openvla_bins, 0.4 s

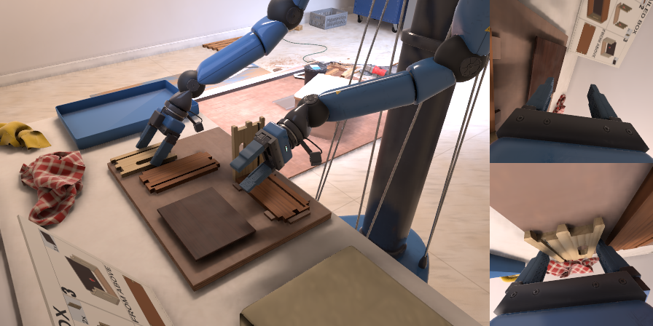R -265 -27 1076, -54 83 11, 57 46 -68, 89. L -4 26 820, -71 65 -28, -24 -59 -77, 66. Base. Camera 617, -1 -83 -56

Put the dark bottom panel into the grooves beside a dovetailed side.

128 128 128 128 128 128 215 117 145 157 107 143 143 179 128 128 128
